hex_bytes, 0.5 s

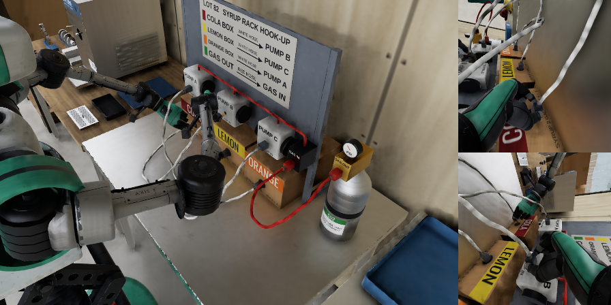R -51 709 964, 50 76 43, -65 0 76, 6, tips 18 32 124, 15 62 125, 7 45 63, -10 43 56, -22 42 51. L -188 887 1137, 50 77 40, -63 0 78, 6, tips 15 -32 123, 15 -62 125, 7 -45 62, -10 -42 56, -22 -42 51. Base. Camera 944, -1 67 74, 100 1 0

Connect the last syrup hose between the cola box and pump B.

802806804800800800FFF8008008008008008008008008008008008008008008008037F7808800800800FFF800800800800800800800800800800800800800800800800800800
